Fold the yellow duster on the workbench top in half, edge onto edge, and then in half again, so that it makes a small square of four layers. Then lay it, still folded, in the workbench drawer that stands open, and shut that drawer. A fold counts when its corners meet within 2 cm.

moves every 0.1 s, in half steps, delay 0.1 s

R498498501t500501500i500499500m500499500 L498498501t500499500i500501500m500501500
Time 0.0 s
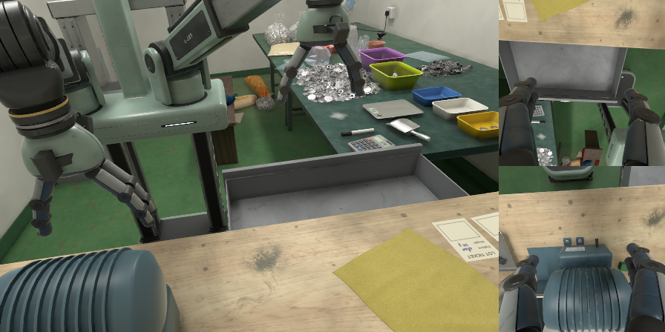C534 R434569328500600500599500512126t500425646i512574647m488574647e421513349 L525551388500600500401500489126t500575645i512426647m488426647e509500404

R501498511495488503500t500512500i500488500m500488500 L505504487497498499500t500488500i500512500m500512500
R505498524488468508500 L516514464494492496500i500512500m500512500
R509498538481446511500t500511499i500489499m500489499 L530526434488486494500t500489500i500511500m500511500
R510498548477432516500t500507499i500490499m500490499 L544538408485482492500t500496501i500502501m500502501
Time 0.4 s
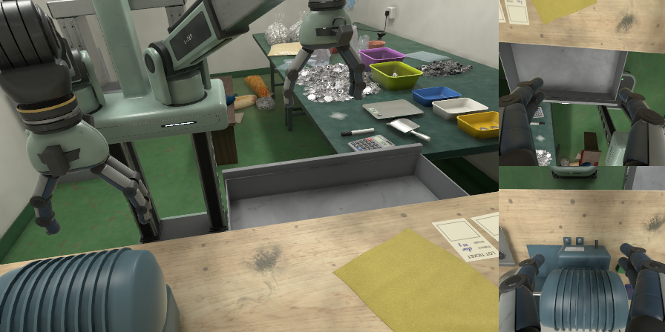C534 R434569331497600495597504525108t500437646i512562647m488562647e423514354 L527553383501600497401501485108t500563646i512438647m488438647e510501402

R514500556473422518500t500506500i500489500m500489500 L553546390482478491500t500501500i500502500m500502500
R516500561471418518500t500506500i500488500m500488500 L556550382480476490500t500501500
R521500566469418519500t500506500i500488500m500488500 L558550381478476491500t500499499
R526498567469418519500t500507500i500488500m500488500 L559552378477476489500t500492501i500505501m500505501
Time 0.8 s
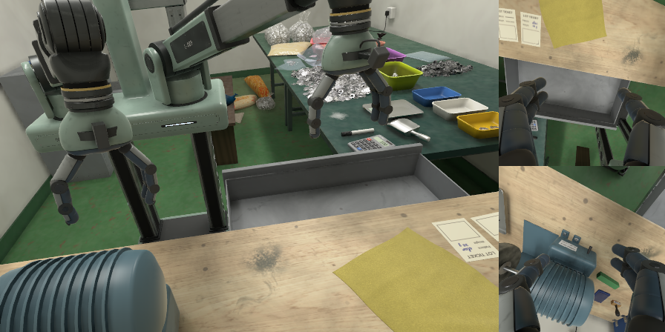C534 R437569340494597477575520563087t500444646i512548647m488548647e426516373 L536561364507599488404503473106t500563646i512440647m488440647e516508390

R534498570469418519500t500508500i500488500m500488500 L559550378477476489500t500482501i500513501m500513501
R542498573470416521500t500509500i500488500m500488500 L559552378479476488500t500496500i500503500m500503500
R550500576470416521500t500509500i500488500m500488500 L556550382480476490500t500505499i500496499m500496499
R558500579471416518500t500509500i500488500m500488500 L551548389480476490500
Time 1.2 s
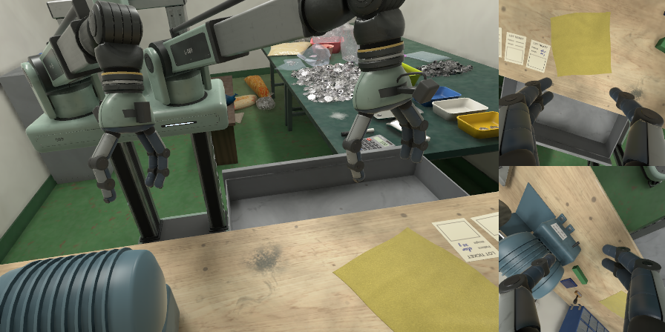C534 R444569351498591458536540585064t500454646i512535647m488535647e428520394 L546570344514597478409504459092t500555647i512445648m488445648e522516376

R561500579471418518500t500509500i500495500m500495500 L542544408482480491500i500494499m500494499
R560500578473422518500t500511500i500495500m500495500 L530540434488486493500
R553500568477432516500t500512500i500497500m500497500 L520536459
R542500555479444512500t500505500i500499500m500499500 L509536478
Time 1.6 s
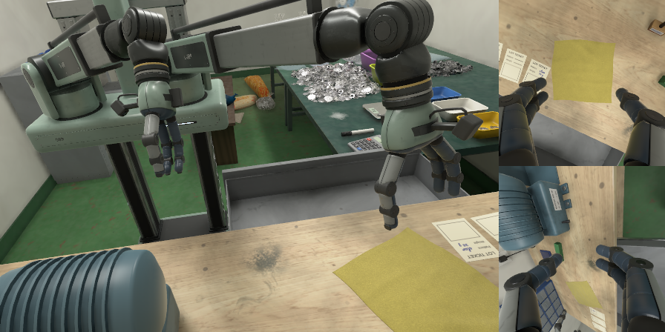C534 R454569363510584446493554584045t500466646i512528647m488528647e429524411 L552577332520594473413504451104t500561646i512440647m488440647e524523368

R529498537486462507500t500506499i500493499m500493499 L504532489
Rt500505500i500499500m500499500 L502526495
Rt500509498i500494499m500494499 L501518497
Rt500501500i500501500m500501500
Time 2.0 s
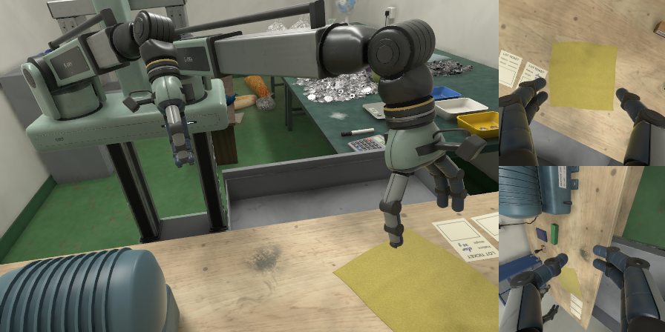C534 R458569367517581443477559577034t500473645i512524646m488524646e428525416 L553582330521594472413505451104t500561646i512440647m488440647e525528367

Rt500500501i500502500m500502500
Rt500498501
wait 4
L496496500
R496498500
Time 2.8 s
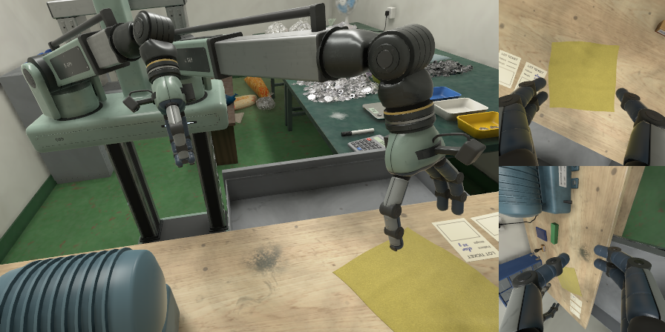C534 R458569367517581443477559577036t500473646i512526646m488526646e428525416 L553582330521594472413505451104t500561646i512440647m488440647e525528367

hold
L497496499
hold
hold
hold
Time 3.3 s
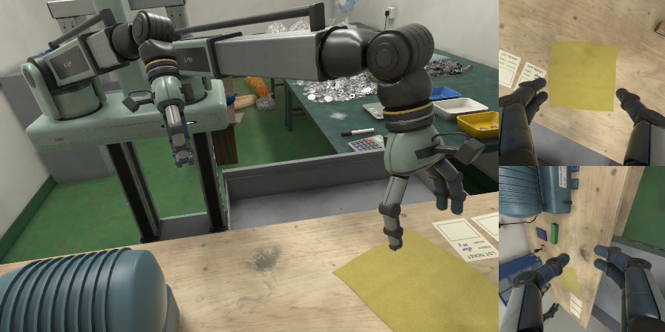C534 R458569367517581443477559577036t500473646i512526646m488526646e428525416 L553582330521594472413505451104t500561646i512440647m488440647e525528367

R500502500 L498502501
R500516500e502518499 L498516501e501518502
R500534500e502536499 L498534501e501536502
R498552501e499554498 L498552501e501554502
R497560499e500560500 L499560498e502562499
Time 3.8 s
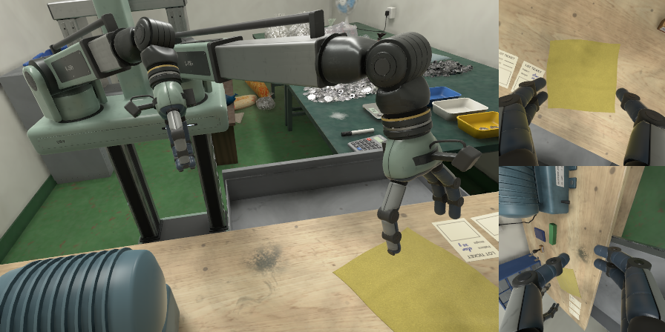C534 R458574367517581444477559578036t500473646i512526646m488526646e428530416 L553587330521594472413505451104t500561646i512440647m488440647e525533367

R497556499e500556500 L499554498e502556499
R497548499e500548500 L499548498e501550502
R498544501e499546498 L498544501e501548502
R498546501e500548500 L498546501e501550502
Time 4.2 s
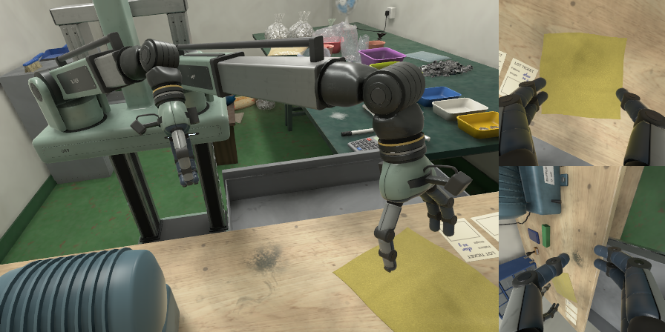C534 R458583367517581443477559577036t500473646i512526646m488526646e428539416 L553596330521594472413504451104t500561646i512440647m488440647e525541367

R498542501e502546499 L498542501e501546502
R500530500e502534499 L498530501e500536500
hold
hold
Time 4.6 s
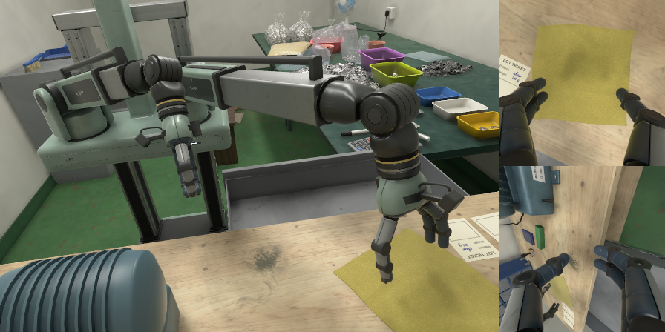C534 R458588367517581443477559577036t500473646i512526646m488526646e428545416 L553602330521594472413505451104t500561646i512440647m488440647e525548367

R497500499
hold
hold
L497516504502500504500
L496534506504500505500
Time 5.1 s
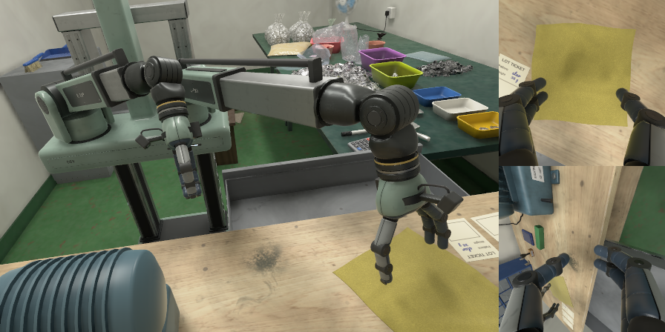C534 R458589367517581443477559577036t500473646i512526646m488526646e428545416 L553602330520594472413504451104t500561646i512440647m488440647e525548367

L495542507
L496540506504502503500
L495532504
L499524503501500502500
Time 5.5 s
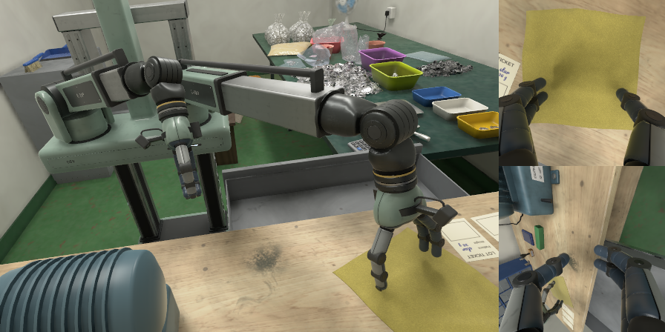C534 R458589367517581444477559577036t500473646i512526646m488526646e428545416 L552609331518595474413504451104t500561646i512440647m488440647e525553367

L498518501
L500512500
hold
L498506501
hold
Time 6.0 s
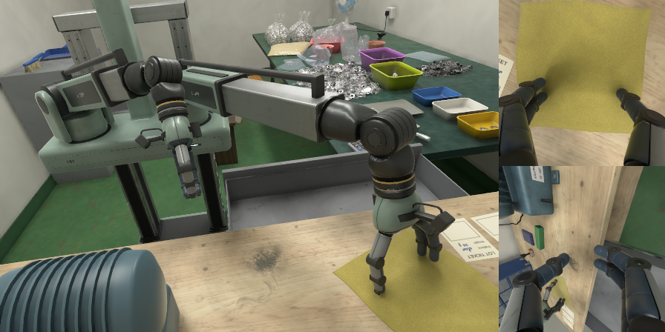C534 R458589367517581443477559577036t500473646i512526646m488526646e428545416 L552611331518595474413503451104t500561645i512440647m488440646e526555367

Lt500501499
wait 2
L497506504
L495506509
L494508516
L493506523500502500500t500500501
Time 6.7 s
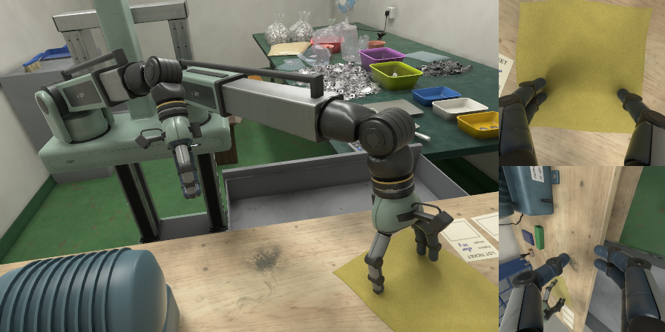C534 R458589367517581443477559577036t500473646i512526646m488526646e428545416 L552611332518595474413503451106t500562645i512440647m488439646e525555368

L491506536500510500500
L487506551501518502500
L483508566501526502500t500498501m500501501
L478508578503532501500t500497501
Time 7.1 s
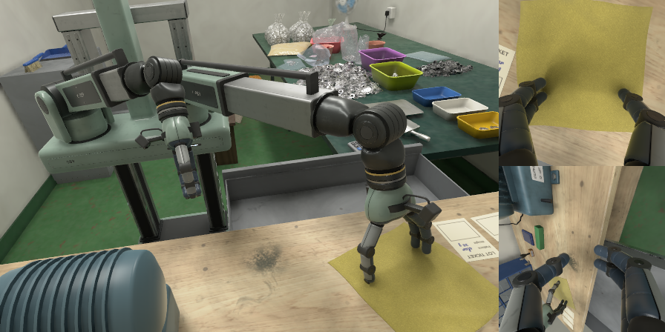C534 R458589367517581443477559577036t500473646i512526646m488526646e428545416 L550611339516595473409503458107t500564645i512440647m488439646e524555375

L477508585502534499500
L477508586502534499500t500496501m500502501
L478508584500532500500m500503501
L478508579502530499500
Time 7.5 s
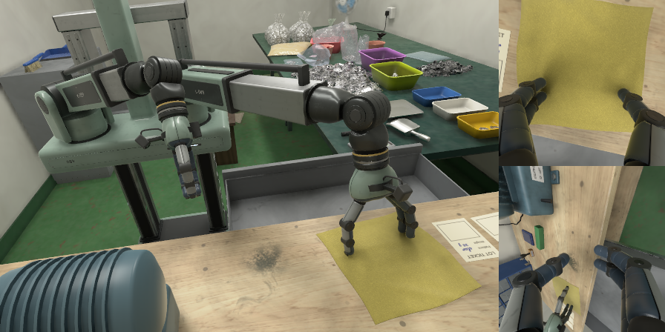C534 R458589367517581443477559577036t500473646i512526646m488526646e428545416 L547611352511595470403503475107t500563645i512440647m488438647e523556389

L481508567503524501500t500496501
L487508551503518501500
L492508533502512499500m500503500
Lt500497500m500504500
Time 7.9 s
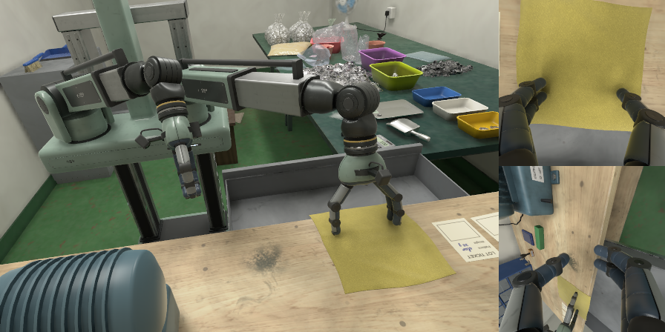C534 R458589367517581443477559577036t500473646i512526646m488526646e428545416 L544611361507595469401503487105t500561646i512440647m488438647e522556397

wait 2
L499508503
hold
L492508502
L479508502
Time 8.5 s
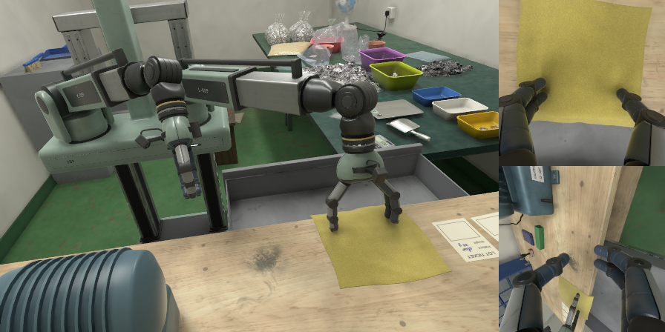C534 R458589367517581443477559577036t500473646i512526646m488526646e428545416 L544611362507595469401503487104t500561645i512440647m488439646e522556398

L461508501m500504501
L446508499
L438508497t500504500
L437508495t500505500m500503501
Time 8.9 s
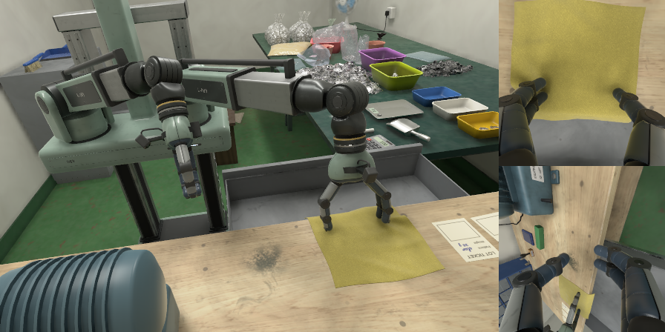C534 R458588367517581443477559577036t500473646i512526646m488526646e428545416 L537611362506595469401503487099t500556646i512440647m488440646e516556399

L442508495t500507500
L454508496t500507500
L465500497t500507499m500503501
L479486497t500506499
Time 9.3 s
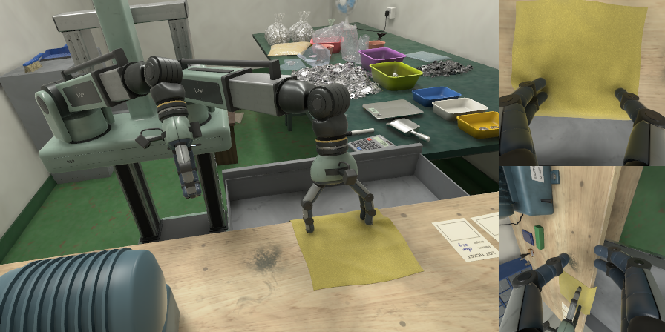C534 R458589367517581443477559577036t500473646i512526646m488526646e428545416 L530611362507595469401503488104t500561646i512440647m488439647e509556399

L493474503496496506500t500489500i500512500m500513500
L506464513486486518500t500486500m500511500
R510506506495498498500 L520466528476474534500i500512500m500510499
R527522514484496494500 L530476539465464548500t500494500i500512500m500511500
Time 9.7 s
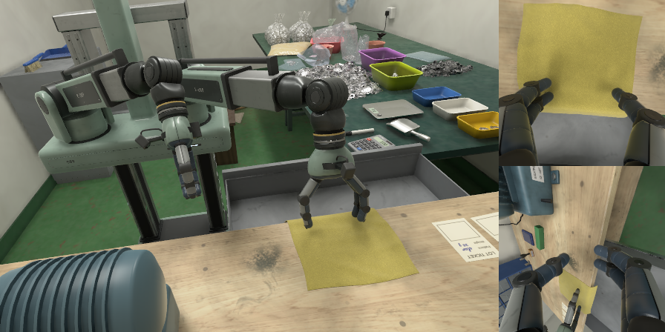C534 R458589367517580443477559577036t500473646i512526646m488526646e428545416 L530607363501593464402494481083t500551646i512451647m488451647e512553403

R548540526470494488500 L536484547457456559500t500497500i500512500m500512500
R568558536456492483500 L538490551453452563500t500496500i500512500m500512500
R583568542447490479500 L539492552451452564500t500493500i500512500m500512500
R592572542442488477500 L539492552451452564500t500491500i500512500m500512500
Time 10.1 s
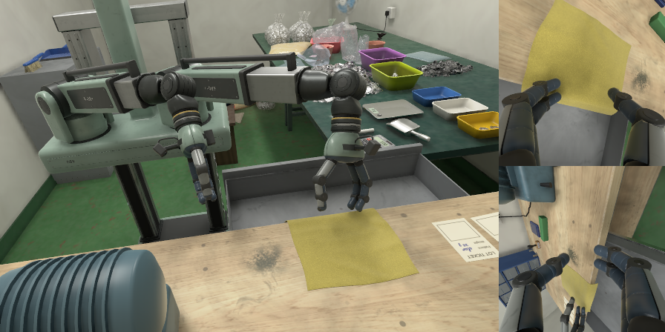C534 R468597371525565428480576562036t500473646i512526646m488526646e431559427 L535605370484579440418456464065t500546646i512464647m488464647e525559421

R591568540445486478500 L536496551452452566500t500491500i500506500m500510500
R586562536453486481500 L535500550452450566500t500489500i500505500m500505500
R578554529464488484500 L534508548452452566500t500488500i500504500m500503500
R573548522472492489500 L535520545453452563500t500499500i500502500
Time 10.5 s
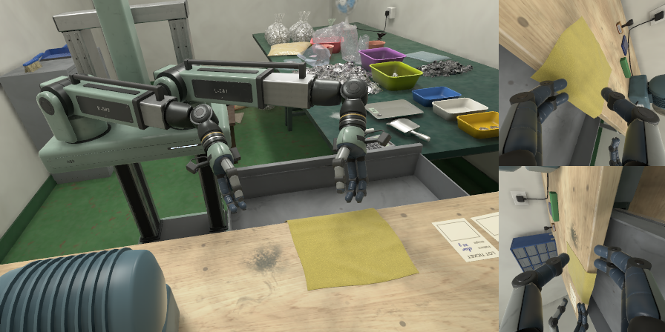C534 R483607377535540415486592537036t500473646i512526646m488526646e438579437 L541604378479552417452421463045t500534646i512472647m488472647e531572439

R570542515478494491500 L533536542454454560500t500492498i500509498m500509498
R570540511480494492500 L532554538455454559500t500495500i500501500m500501500
R568538507480494492500 L526560530463462551500t500491498i500505499m500505499
R565536506481494494500 L519554520475474535500t500498501i500497501m500497501
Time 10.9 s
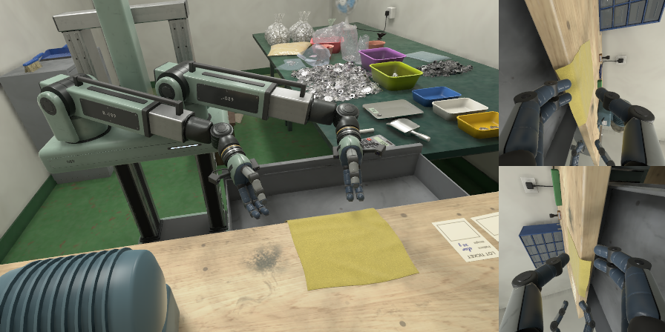C534 R495613379540527412489596525036t500473646i512526646m488526646e447591440 L547611384489523403490403478034t500527645i512476646m488477646e530591450

R556530506484496494500 L510542511486486518500
R544522503488498494500 L502530504
R528514502491498495500 L500520500i500499500
R515508499
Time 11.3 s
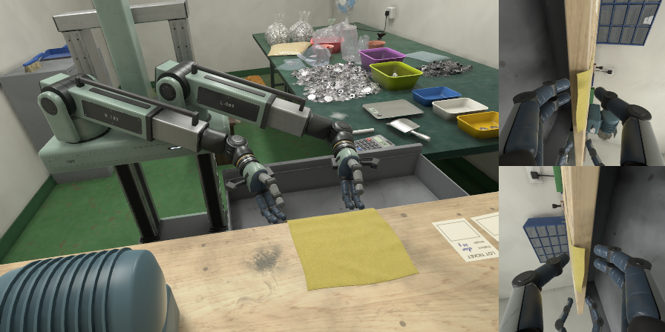C534 R503618379542519411492598517036t500473646i512526646m488526646e454599441 L549617385494517402499401483036t500527646i512474647m488475647e530599452

R504502500
hold
L497498499
hold
R501498497 L498498496
R506498490500504500500 L499498489
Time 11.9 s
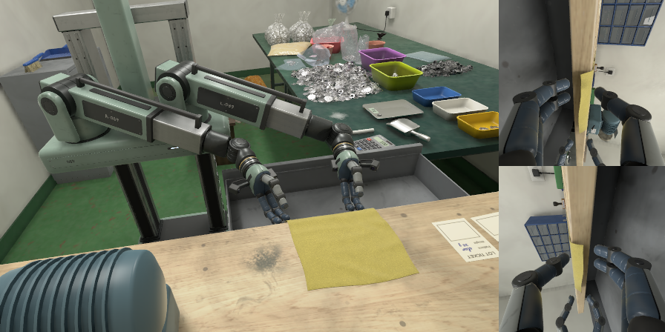C534 R504618380542518411492598516036t500473646i512526646m488526646e455600441 L549618385494517402499401483036t500527646i512474647m488475647e530600452

R511498481500508500500 L501498479
R516498474500510500500 L503498470
R520498473500512500500 L505496464
R519498475500510500500 L504496467
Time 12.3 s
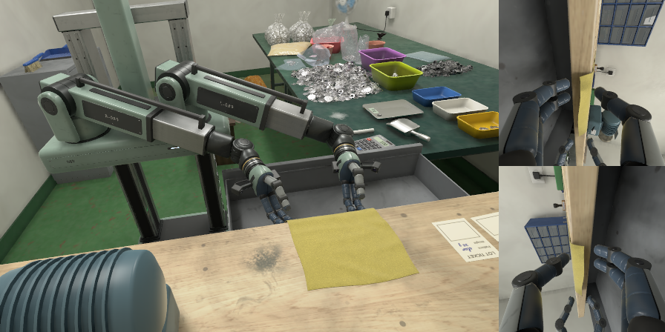C534 R506618377539518410493598516036t500473646i512526646m488526646e460600439 L549618382494517402499401483036t500527646i512474647m488475647e531600449

R515498480500508500500 L503496474
L501498484
hold
hold
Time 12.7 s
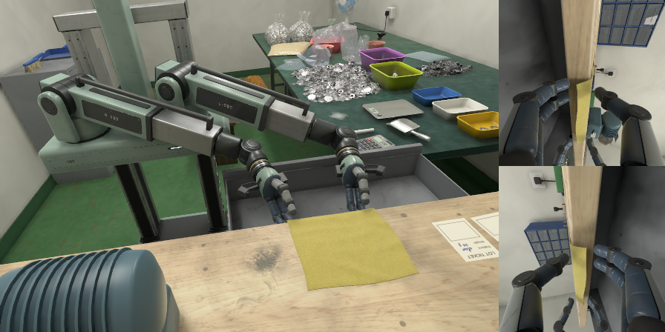C534 R508618374535518408493598516036t500473646i512526646m488526646e464601437 L550618378494517402499401483036t500527646i512474647m488475647e531600446

R499498498t500505500i500496500m500496500 Lt500494500i500505500m500505500
hold
Rt500505500i500496500m500496500 Lt500494500i500505500m500506500
Rt500505500i500496500m500496500 Lt500494500i500505500m500506500
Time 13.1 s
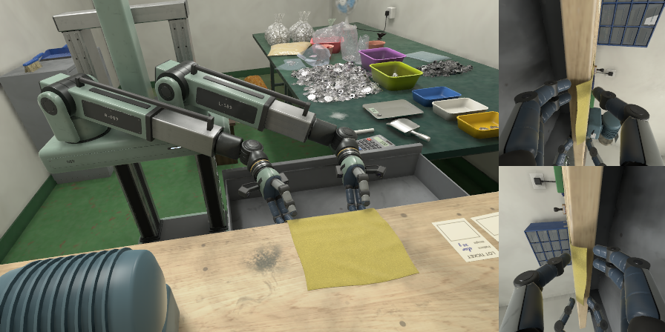C534 R508618374535518408493598516029t500477646i512523646m488523646e464601437 L550618378494517402499401483027t500522646i512478647m488478647e531600446

Rt500505500i500496500m500496500 Lt500494500i500505500m500506500
Rt500505500i500496500m500496500 Lt500494500i500505500m500506500
Rt500505500i500496500m500496500 Lt500494500i500505500m500506500
Rt500505500i500496500m500496500 Lt500494500i500505500m500506500
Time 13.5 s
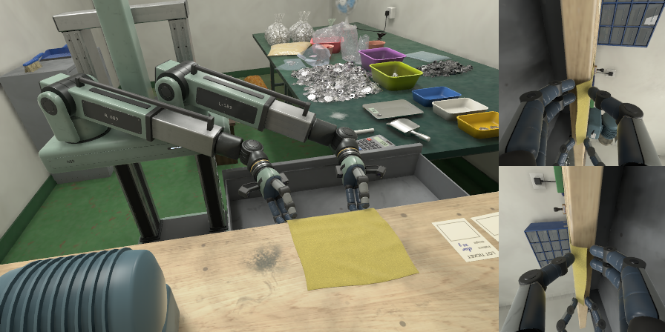C534 R508618374535518408493598516019t500482646i512519646m488519646e464601437 L550618378494517402499401483015t500516646i512483647m488485647e531600446

Rt500505500i500496500m500496500 Lt500494500i500505500m500506500
Rt500505500i500496500m500496500 Lt500494500i500505500m500506500
Rt500505500i500496500m500496500 Lt500494500i500505500m500506500
Rt500505500i500496500m500496500 Lt500494500i500505500m500506500
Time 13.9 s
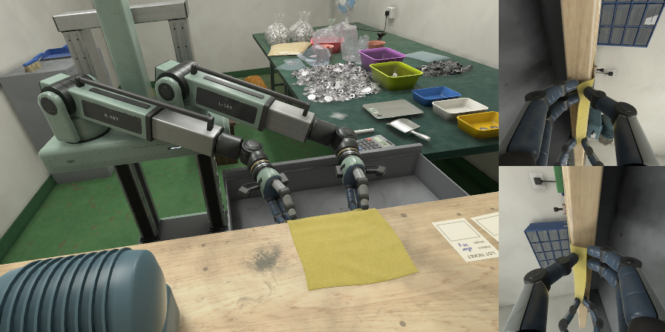C534 R508618374535518408493598516009t500488646i512514646m488514646e464601437 L550618378494517402499401483002t500509646i512489647m488491647e531600446

Rt500505500i500496500m500496500 Lt500494500i500505500m500506500
Rt500505500i500496500m500496500 Lt500494499i500505500m500507499
Rt500505500i500496500m500496500 Lt500495499i500506500
Rt500505500i500501500m500501500 Lt500497498i500507499
